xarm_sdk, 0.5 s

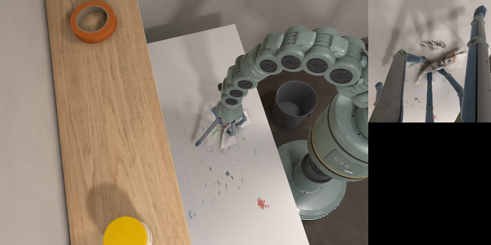R 194 -430 22, 5 1 -100, 8 100 2, 36, tips 0 -24 191, 136 -44 168, 14 20 191, -14 19 191, -136 -44 168. Camera 648 -246 1341, -27 -24 -93, -53 84 -6
arm.set_servo_cartesian([194.1, -429.9, 22.1, 179.1, 2.9, 175.6])
arm.set_gripper_position(167)
arm.move_thumb(0.0, -24.2, 191.3)
arm.move_index(135.9, -44.2, 167.9)
arm.move_middle(14.2, 19.5, 191.1)
arm.move_ring(-14.0, 19.3, 191.2)
arm.move_little(-135.6, -44.1, 168.2)

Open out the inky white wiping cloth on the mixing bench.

arm.set_servo_cartesian([194.1, -429.8, 44.4, 179.1, 2.9, 175.6])
arm.move_thumb(0.0, -23.7, 191.6)
arm.move_index(138.8, -45.2, 164.9)
arm.move_middle(13.7, 19.2, 191.7)
arm.move_ring(-13.7, 19.2, 191.8)
arm.move_little(-139.5, -45.7, 164.2)
